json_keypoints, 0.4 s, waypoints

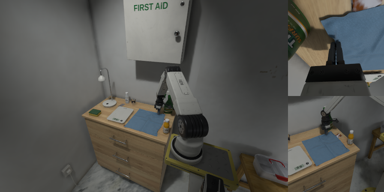R 361 -457 845, 0 0 -100, -1 100 0, 2. Camera 146 396 1475, 35 -82 -46, -92 -39 0
{"arm": {"points": [361.4, -457.5, 964.6, 361.3, -468.0, 844.6, 361.0, -446.0, 844.7]}}

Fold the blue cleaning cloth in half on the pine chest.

{"arm": {"points": [362.2, -402.1, 1035.5, 361.9, -411.6, 915.5, 361.7, -391.6, 915.5]}}
